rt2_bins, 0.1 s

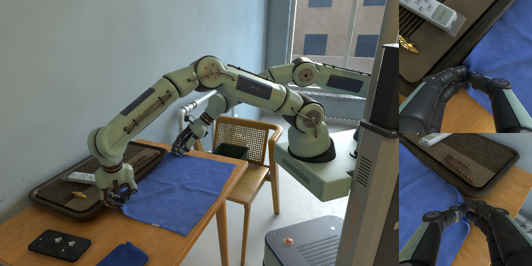R 349 635 789, 6 70 -71, 100 -9 0, 0, tips 0 -7 177, 15 8 179, -15 11 179. L 75 904 789, 36 0 -93, 1 -100 1, 0, tips 0 10 177, 15 -7 178, -15 -7 178. Camera -782 873 1384, 87 -26 -41, -30 -95 -4

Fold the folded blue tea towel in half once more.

0 128 128 128 128 128 128 255 128 128 128 128 128 128 128 128 128 128 128 128 128 128 128 255 128 128 128 128 128 128 128 128 128
